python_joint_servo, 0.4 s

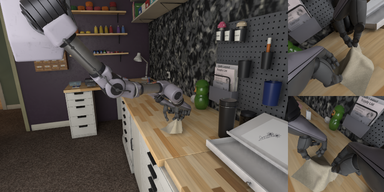R joints 32 -15 52 4 -48 -10, 645 -54 95, -1 19 -98, 96 28 4, 0, tips 14 40 125, 21 52 126, 5 52 125, -12 41 60, -27 39 54. L joints 37 -16 36 1 -37 -11, 644 37 56, -1 -13 -99, -95 31 -3, 26, tips 15 -26 124, 22 -68 125, 5 -67 125, -11 -40 66, -27 -37 60. Torso joints 615. Base. Camera 76 -855 495, 38 89 -26, 91 -40 -4
right.servo_j([0.564, -0.269, 0.904, 0.074, -0.830, -0.183])
right.gripper.move(0.000)
right.move_thumb(0.014, 0.040, 0.125)
right.move_index(0.021, 0.052, 0.126)
right.move_middle(0.005, 0.052, 0.125)
right.move_ring(-0.012, 0.041, 0.060)
right.move_little(-0.027, 0.039, 0.054)
left.servo_j([0.638, -0.287, 0.636, 0.018, -0.644, -0.189])
left.gripper.move(0.026)
left.move_thumb(0.015, -0.026, 0.124)
left.move_index(0.022, -0.068, 0.125)
left.move_middle(0.005, -0.067, 0.125)
left.move_ring(-0.011, -0.040, 0.066)
left.move_little(-0.027, -0.037, 0.060)
torso.move(0.615)
base.move(0.000, 0.000, 0.000)

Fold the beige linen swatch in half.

right.servo_j([0.551, -0.279, 0.988, 0.057, -0.903, -0.173])
right.move_thumb(0.015, 0.048, 0.123)
right.move_index(0.021, 0.047, 0.124)
right.move_middle(0.005, 0.049, 0.124)
left.servo_j([0.634, -0.288, 0.646, 0.015, -0.649, -0.188])
left.move_index(0.022, -0.068, 0.126)
torso.move(0.594)
